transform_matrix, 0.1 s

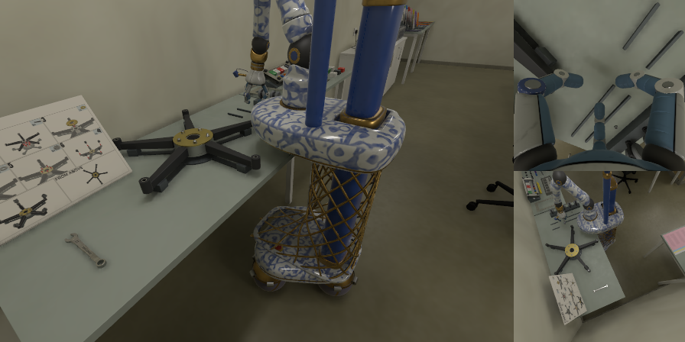R 368 -104 887, 16 10 -98, 11 -99 -8, 51, tips 0 -34 135, 29 17 135, -29 17 135. Base. Camera -352 842 1296, 50 -66 -56, -81 -58 -3
matrix: 0.981 0.106 0.163 0.368 0.091 -0.991 0.096 -0.104 0.171 -0.079 -0.982 0.887; gripper: 0.051; thumb: 0.000 -0.034 0.135; index: 0.029 0.017 0.135; middle: -0.029 0.017 0.135
base: 0.000 0.000 0.000

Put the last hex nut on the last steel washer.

matrix: 0.980 0.081 0.182 0.335 0.064 -0.993 0.100 -0.148 0.189 -0.086 -0.978 0.885; gripper: 0.052; thumb: 0.000 -0.034 0.134; index: 0.030 0.017 0.135
